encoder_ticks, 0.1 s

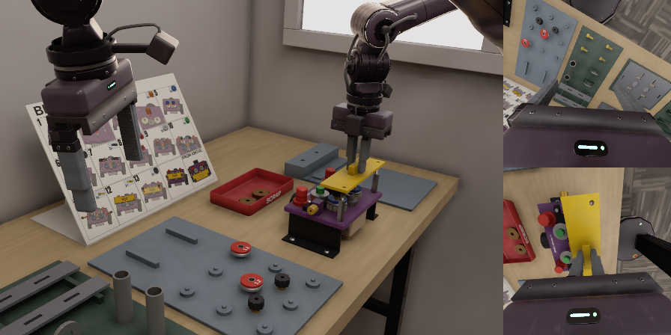R joints 110 55 -127 106 -67 5 49, 455 -293 150, 0 0 -100, -100 1 0, 13. L joints 132 43 -137 90 -70 37 152, 524 286 304, -4 -14 -99, -36 93 -11, 110. Torso joints 848. Base. Camera 85 652 541, 51 -77 -38, -82 -57 3
3302,2679,598,3254,1284,2107,2601,13,3554,2533,485,3073,1251,2470,3781,110,848,0,0,2048

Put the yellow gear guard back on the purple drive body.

3294,2677,599,3253,1290,2102,2602,0,3554,2533,485,3074,1251,2470,3781,110,848,0,0,2048
